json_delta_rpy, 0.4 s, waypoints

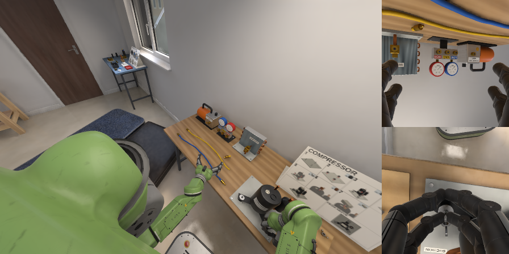R 399 -181 65, 0 0 -100, 9 100 0, 0, tips 18 -5 145, 18 5 146, -18 7 146, -18 -7 146. L 503 215 123, 93 17 -31, -18 98 -1, 126, tips 18 71 147, 18 -71 147, -18 -71 147, -18 71 146. Base. Camera 97 50 825, 57 44 -69, 61 -79 0

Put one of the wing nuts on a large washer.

{"right": {"position": {"x": -1.1, "y": 0.2, "z": -3.5}, "thumb": {"thumb_x": 0.0, "thumb_y": 10.9, "thumb_z": -5.9}, "index": {"index_x": 0.0, "index_y": -17.1, "index_z": -9.2}, "middle": {"middle_x": 0.0, "middle_y": -18.2, "middle_z": -9.9}, "ring": {"ring_x": 0.0, "ring_y": 18.2, "ring_z": -9.8}}, "left": {"position": {"x": -0.1, "y": 0.0, "z": 0.0}, "grip": 0.99, "thumb": {"thumb_x": -0.1, "thumb_y": -0.1, "thumb_z": 0.0}, "index": {"index_x": 0.0, "index_y": 0.1, "index_z": 0.0}, "ring": {"ring_x": 0.0, "ring_y": 0.1, "ring_z": -0.1}}, "base": {"forward": 0.0, "left": 0.1, "turn_left": 0.0}}
